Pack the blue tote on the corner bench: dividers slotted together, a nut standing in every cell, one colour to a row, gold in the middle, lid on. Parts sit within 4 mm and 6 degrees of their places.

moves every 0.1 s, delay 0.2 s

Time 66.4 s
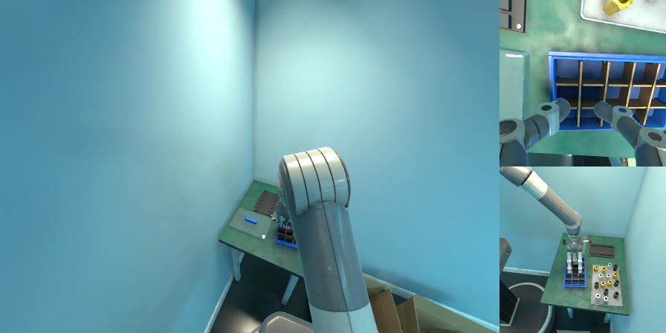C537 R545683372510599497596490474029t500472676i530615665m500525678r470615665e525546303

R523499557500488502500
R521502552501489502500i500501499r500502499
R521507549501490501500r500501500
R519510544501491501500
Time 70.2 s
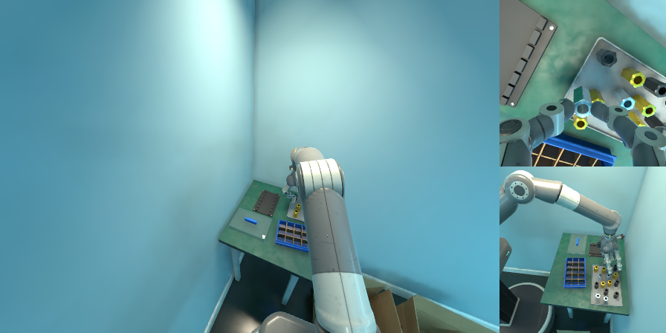C537 R560678412506600501599494509018t500478676i530606671m500520678r470604673e539565324

R475497444499507499500
R476499445499507500500i500500499
R477502450499507500500
R480505457498506500500i500500499
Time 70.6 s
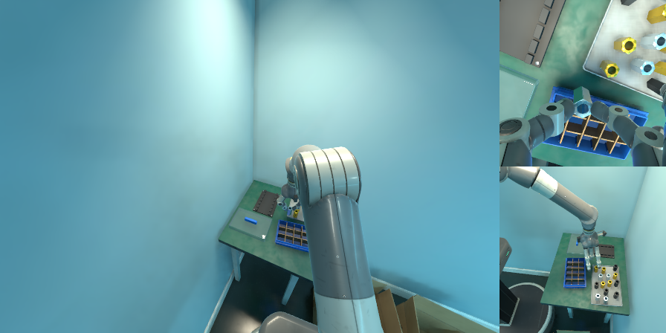C537 R549675388506600501600494498018t500478676i530601674m500520678r470602674e532548308

R483507465498504500500i500496502
R487507472499504500500i500494503
R491507479499503500500
R494507487499502500500
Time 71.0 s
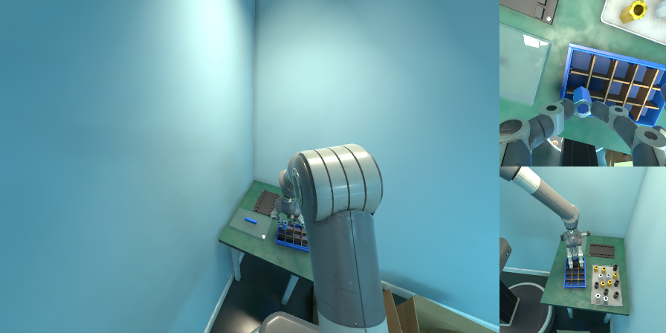C537 R540677368506600500599494489018t500478676i530600674m500520678r470602674e528540296

R497505494
hold
hold
hold
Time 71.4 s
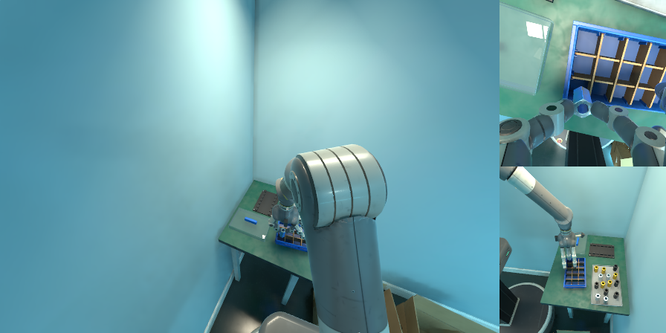C537 R537680362506600499599494486018t500478676i530595676m500520678r470602674e527539294

R500509500
R499518500
R499521501
R499520500
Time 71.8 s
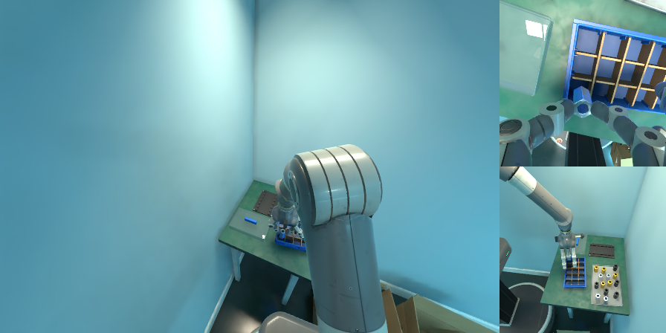C537 R537682362506600498599494486018t500478676i530595676m500520678r470602674e526540295

R500517499
R500512500
R500506500
hold
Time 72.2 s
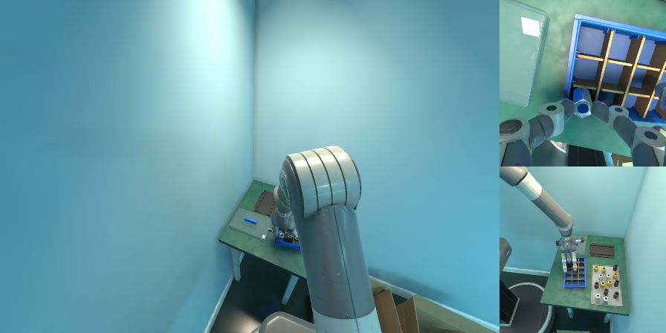C537 R537691362506600498599494486018t500478676i530595676m500520678r470602674e525544301

hold
Rt500506498m500489497r500503498
Rt500501500m500499500r500501500
Rt500498500m500501500
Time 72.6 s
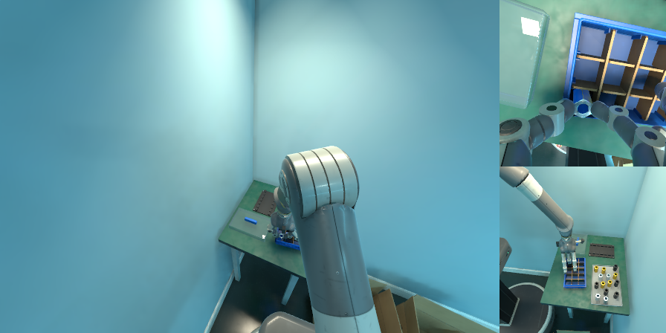C537 R537692362506600498599494486018t500478675i530595676m500520678r470602674e525545302

Rt500497500m500502499r500501499
R500501500t500495500m500502499
Ri500502499m500503499
Rt500495501i500505497r500505497
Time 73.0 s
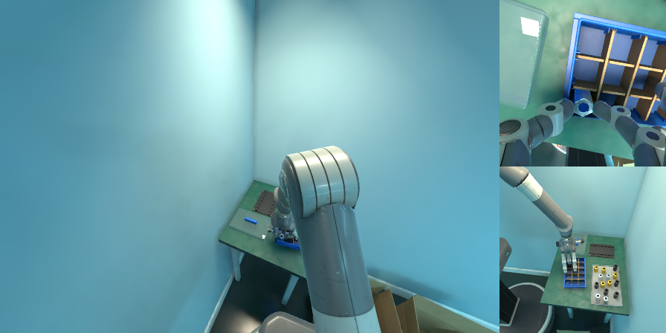C537 R537692362506600499599494486022t500477675i530595676m500523678r470602674e525545302

hold
R501494501
R503485503500498500500t500498500
R512480512500494500500t500499500i500509496r500506496
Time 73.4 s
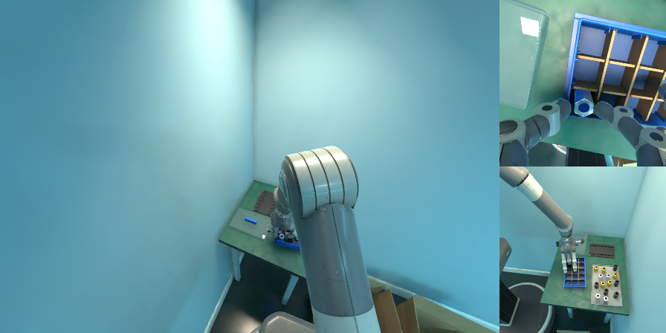C537 R537692362506600498599494486029t500473676i530599674m500525678r470606672e525545302

R525482523500489500500t500501500i500513492r500512491
R537486533500485500500t500501500i500516489r500512491
R545490538500482500500i500514489r500512491
R546493540500481500500i500511492r500508493
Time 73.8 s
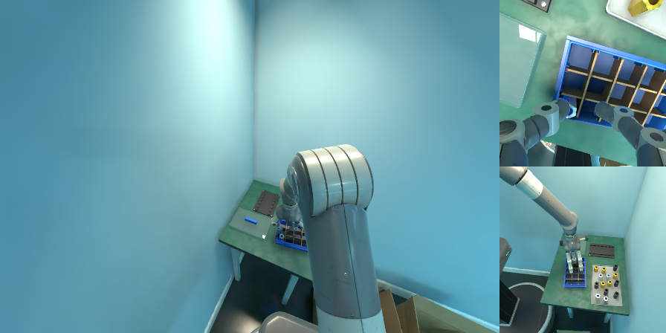C537 R544684369506600500600494498030t500472676i530610668m500525678r470614666e529543301

R544497540500482500500
R540501537500484500500i500504497r500503497
R536505533501486500500
R530506528501488500500
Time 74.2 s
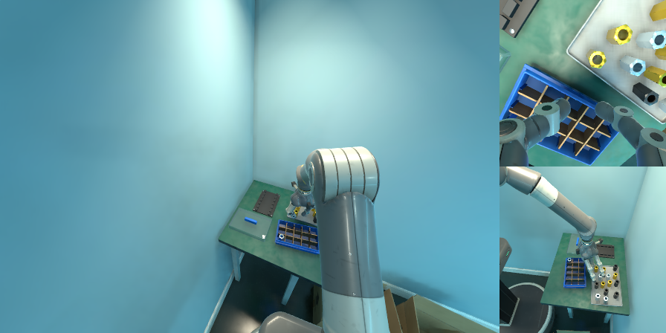C537 R564681387506600501596494526029t500472676i530623658m500526678r470623658e540549310

R525507523501490500500
R519508518501492500500
R513509512501494500500
R507507506501496500500
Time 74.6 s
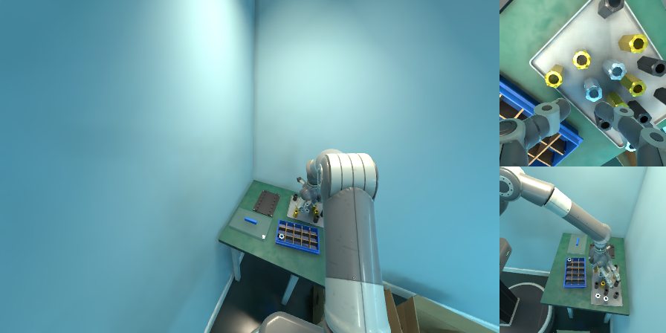C537 R577684399506600502590494543029t500472676i530624657m500526678r470624657e550558319

R503503502
hold
R500500500
hold
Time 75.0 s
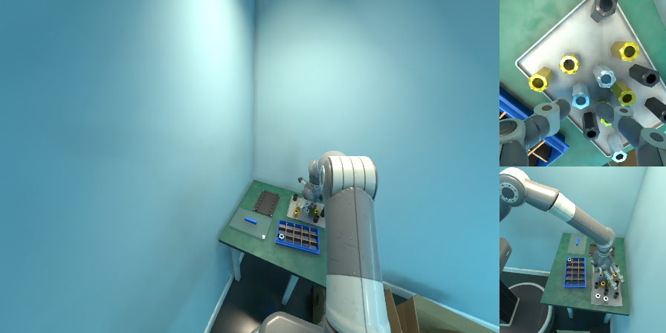C537 R580687401505600502588494548029t500472676i530624657m500526678r470624657e553562322

R500503500
R499509500500502500500
R499513500499502500500
R501512500
R501508499
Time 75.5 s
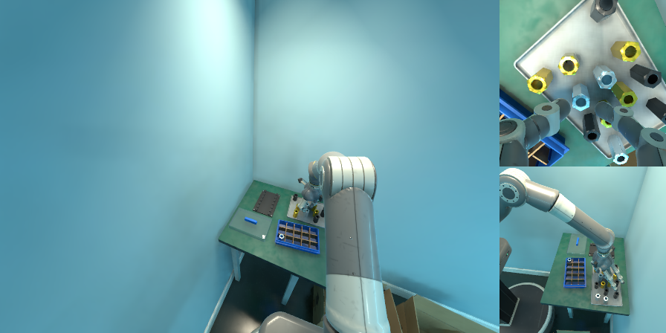C537 R580688401505600502588494546029t500472676i530624657m500526678r470624657e553563322

hold
R500500500
hold
hold
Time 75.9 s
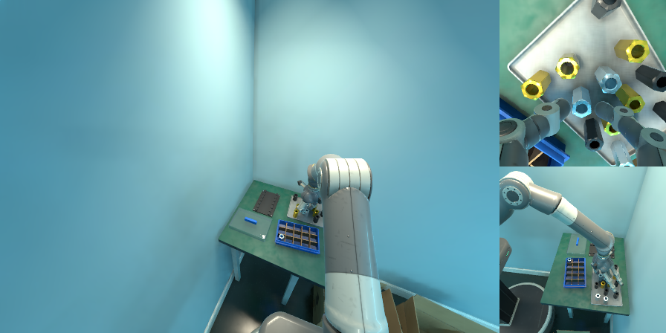C537 R580692401505600502589495546029t500472676i530624657m500526678r470624657e553565324

Rt500505500m500496500
hold
Rt500505500m500496500
Rt500501500m500496500
Rt500499500m500496500
Rt500504498i500499501m500494498r500499501
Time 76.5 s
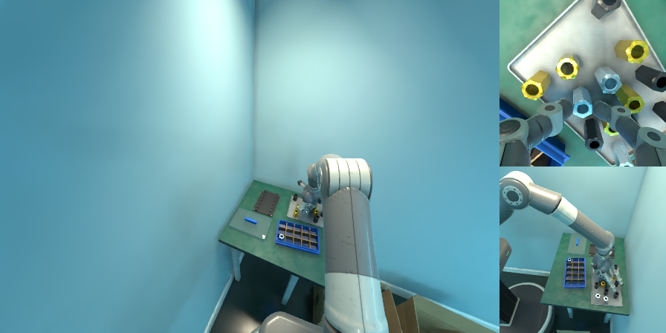C537 R580692401505600502589495546022t500476676i530624657m500522678r470624657e553565324

Rt500511496i500495505m500488495r500495505
Rt500515495i500493506m500482493r500493506
R500494500i500491507m500483493r500492506
R500485500i500491507m500482493r500492506
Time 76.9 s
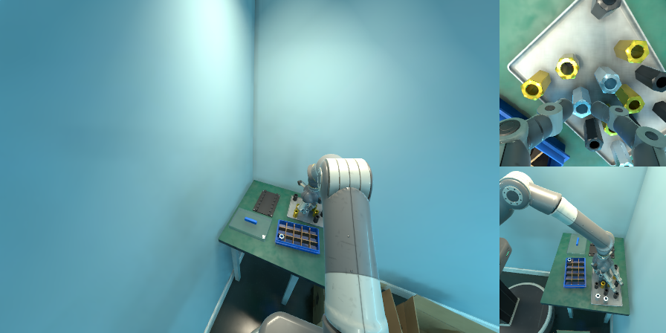C537 R580692401505600502589494546019t500477675i530623658m500520677r470623658e553565324

R498476497500498500500i500494504r500492506
R493470491500495500500i500497502r500492505
R485470481500490500500r500492505
R476475469500485500500r500492505
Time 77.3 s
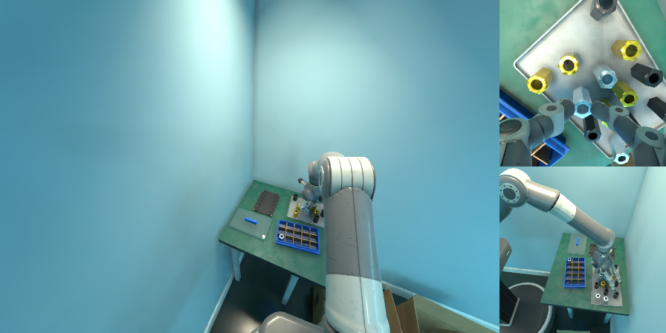C537 R580686401505600502588494547018t500478675i530610669m500520677r470613666e552562321

R469483460500482500500r500492505
R465490457499480500500i500502499r500492505
R466495459499481500500
R468498462499483500500
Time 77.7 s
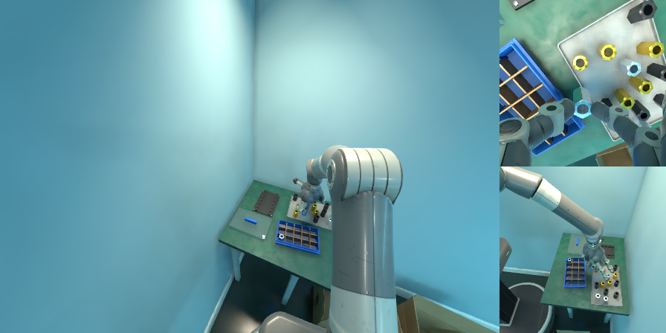C537 R570676388505600504576494564018t500478675i530606672m500520677r470603672e549548308

R472501465499485500500
R474504469499486500500
R478506474499488501500
R483507478499490501500
